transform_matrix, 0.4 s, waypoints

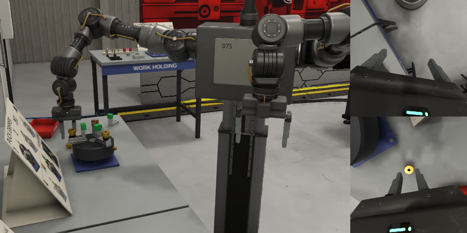R 204 -684 57, 1 0 -100, 39 -92 0, 33. L 534 87 256, 0 0 -100, 0 100 0, 110. Base. Camera 1514 97 651, -92 -23 -33, -25 97 1
right matrix: 0.921 0.389 0.005 0.204 0.389 -0.921 0.001 -0.684 0.005 0.001 -1.000 0.057; gripper: 0.033
left matrix: -1.000 0.000 -0.001 0.534 0.000 1.000 0.001 0.087 0.001 0.001 -1.000 0.256; gripper: 0.110
base: 0.000 0.000 0.000

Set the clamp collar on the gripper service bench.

right matrix: 0.964 0.264 0.000 0.208 0.264 -0.964 0.002 -0.619 0.000 -0.002 -1.000 0.149
left matrix: -1.000 0.000 0.000 0.534 0.000 1.000 0.000 0.087 0.000 0.000 -1.000 0.256
